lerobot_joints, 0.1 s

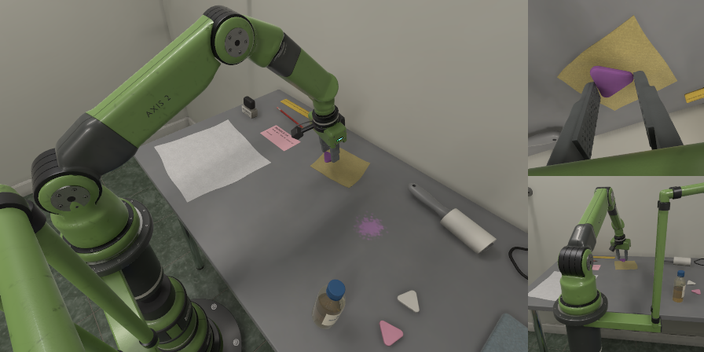R joints 6 57 73 -15 39 2, 581 -71 60, 28 -8 -96, 25 97 0, 39. Camera 51 -417 588, 44 54 -71, 78 -63 0
{"j1.pos": 5.9, "j2.pos": 57.1, "j3.pos": 72.6, "j4.pos": -14.7, "j5.pos": 38.9, "j6.pos": 2.3, "grip.pos": 37}

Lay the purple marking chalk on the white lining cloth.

{"j1.pos": 0.6, "j2.pos": 51.3, "j3.pos": 86.3, "j4.pos": -18.3, "j5.pos": 31.1, "j6.pos": 17.8, "grip.pos": 0}
